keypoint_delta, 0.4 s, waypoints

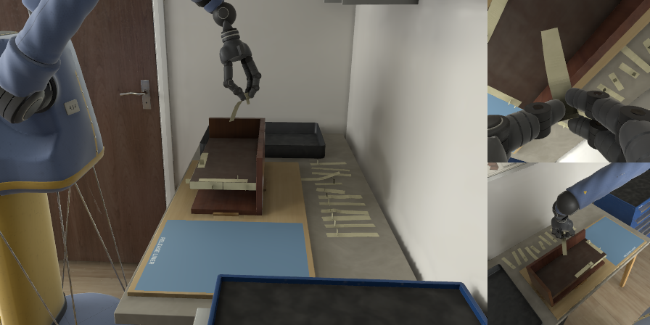R 6 302 1500, 26 94 -20, 83 -12 54, 1, tips 0 -15 175, 15 5 178, -15 10 176. Base. Camera 649, 0 34 94, 100 0 0

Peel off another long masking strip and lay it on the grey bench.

R537494438537490504527489502t500507497i500493497m500497499 B500500500
